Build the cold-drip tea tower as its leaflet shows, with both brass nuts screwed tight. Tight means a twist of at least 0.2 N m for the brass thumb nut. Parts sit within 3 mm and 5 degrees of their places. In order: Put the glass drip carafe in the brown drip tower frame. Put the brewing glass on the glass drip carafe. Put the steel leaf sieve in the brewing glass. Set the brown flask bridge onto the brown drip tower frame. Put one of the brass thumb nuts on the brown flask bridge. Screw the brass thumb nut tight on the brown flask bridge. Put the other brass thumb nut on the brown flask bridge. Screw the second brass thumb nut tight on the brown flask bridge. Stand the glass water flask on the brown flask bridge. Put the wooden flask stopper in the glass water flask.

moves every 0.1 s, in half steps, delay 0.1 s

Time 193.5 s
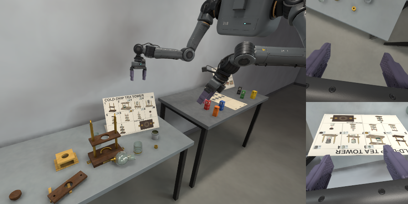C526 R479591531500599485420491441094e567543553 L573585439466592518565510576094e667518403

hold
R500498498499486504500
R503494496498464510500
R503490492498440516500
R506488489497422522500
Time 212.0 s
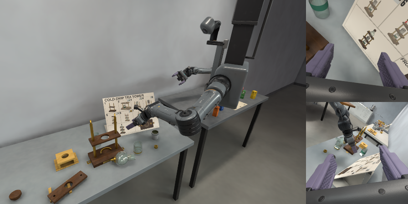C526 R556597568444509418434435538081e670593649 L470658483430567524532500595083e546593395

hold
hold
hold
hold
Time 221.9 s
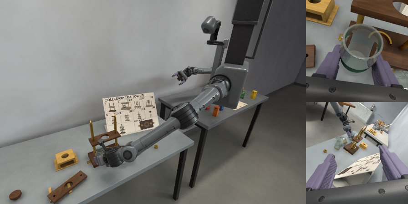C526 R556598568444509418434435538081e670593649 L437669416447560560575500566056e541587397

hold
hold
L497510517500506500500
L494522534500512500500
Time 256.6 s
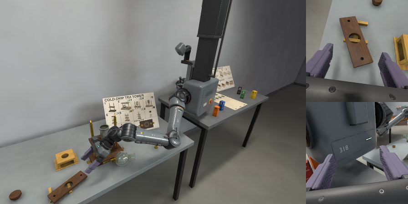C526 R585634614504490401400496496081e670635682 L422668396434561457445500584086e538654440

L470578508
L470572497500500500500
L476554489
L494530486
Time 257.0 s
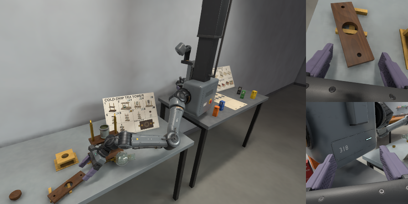C526 R585634614504490401400496496081e670635682 L417682396434562457445500583086e537656441

L509512484
L519504485
L521500486
L519500485
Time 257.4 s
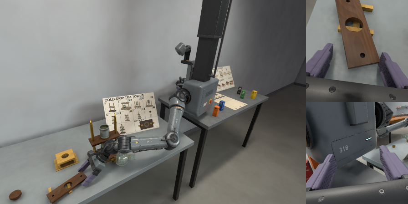C526 R585634614504490401400496496081e670635682 L418686393434561457445500584086e539656440

L517500484
L517500486
L516502488
L511500493
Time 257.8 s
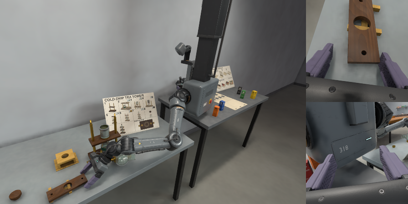C526 R585634614504490401400496496081e670635682 L422686390434561457445500584086e542656440

hold
hold
L493500504500498500497
L489502509500496500500
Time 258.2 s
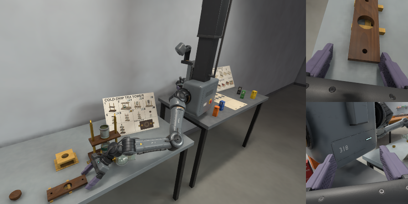C526 R585634614504490401400496496081e670635682 L423686389434561457445500584086e542656440

L488502511500494500500
L489502509
L494500506500498500500
L498500501500498500497
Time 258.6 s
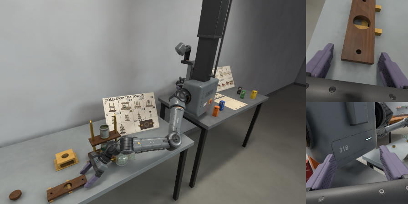C526 R585634614504490401400496496081e670635682 L420686391436561454442500582083e539656440

hold
L500500500500500500497
hold
L500500500500500500497
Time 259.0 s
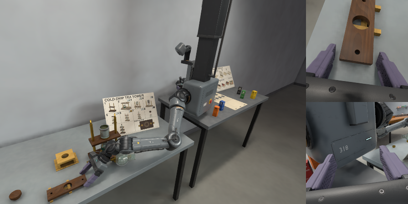C526 R585634614504490401400496496081e670635682 L420686391436561454442500581077e539656440

hold
L500500500500500500497
hold
L500500500500500500497
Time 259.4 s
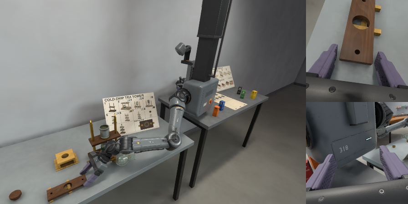C526 R585634614504490401400496496081e670635682 L420686391436561454442500581071e539656440

hold
L500500500500500500497
hold
L500500500500500500497
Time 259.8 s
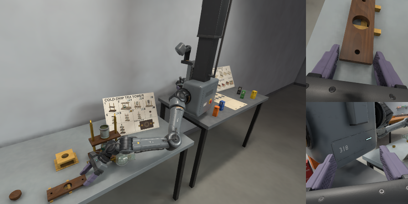C526 R585634614504490401400496496081e670635682 L420686391436561454442500581065e539656440

hold
L500500500500500500497
hold
L500500500500500500497
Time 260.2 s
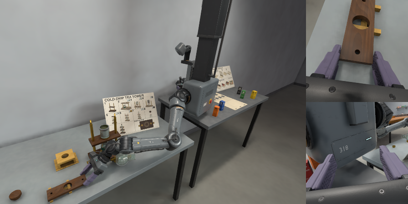C526 R585634614504490401400496496081e670635682 L420686391436561454442500581059e539656440

hold
hold
L500500500500500500496
L500500500500500500509
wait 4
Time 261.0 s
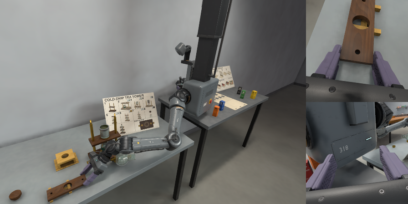C526 R585634614504490401400496496081e670635682 L420686391436561454442500581058e539656440

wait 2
L500492500498500501500
L500484500497500503500e506506502
L498482499496500505500
L499482498496500507500
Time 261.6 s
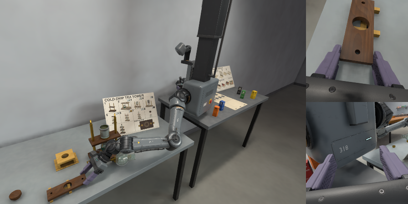C526 R585634614504490401400496496081e670635682 L420685391435560453442500581058e540657440

L499482498496500507500
L499484498496500505500
L498490499497500503500
hold
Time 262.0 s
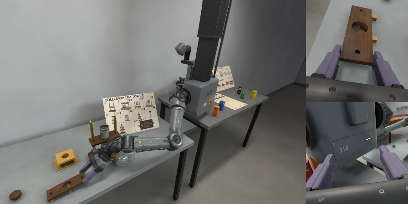C526 R585634614504490401400496496081e670635682 L420681391433556452442500581058e541657440

hold
hold
L498492499499500502500
L497484497496500505500
